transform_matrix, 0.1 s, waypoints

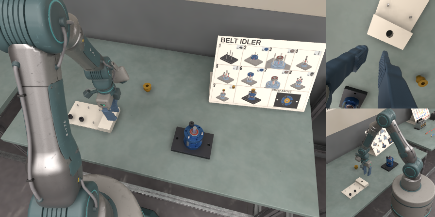R 448 97 109, 0 -2 -100, 99 14 -1, 28. Base. Camera -23 -268 938, 53 18 -83, 27 -96 -3
matrix: -0.136 0.991 -0.003 0.448 0.991 0.136 -0.015 0.097 -0.014 -0.005 -1.000 0.109; gripper: 0.028
base: 0.000 0.000 0.000

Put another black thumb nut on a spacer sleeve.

matrix: -0.461 0.887 -0.001 0.435 0.887 0.461 -0.002 0.196 -0.001 -0.001 -1.000 0.091
base: 0.001 0.000 0.000
